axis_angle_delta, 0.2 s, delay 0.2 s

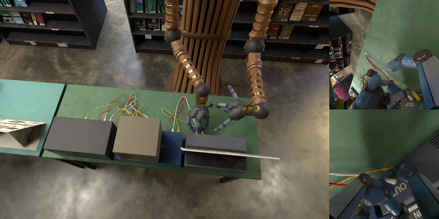R 677 -17 840, 55 0 -84, 84 1 55, 0, tips 0 17 153, 17 2 178, 0 -25 111, -18 1 179. L 547 119 917, -36 -53 -77, 4 81 -58, 25, tips 0 22 163, 146 0 158, 0 -22 163, -146 0 158. Base. Camera 1105 -147 2061, -41 -7 -91, -11 99 -3

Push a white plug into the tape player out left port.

right position: -3.4 -1.2 4.9; thumb: 0.0 0.2 -0.1; index: 0.0 -0.1 0.0; middle: 0.0 -0.1 0.2; ring: 0.0 0.0 0.0
left position: 0.0 0.0 0.0; gripper: 2.5; thumb: 0.0 0.0 0.0; index: 0.1 0.0 0.0; middle: 0.0 0.1 0.0; ring: 0.0 0.0 0.0
base: 0.0 0.0 0.0
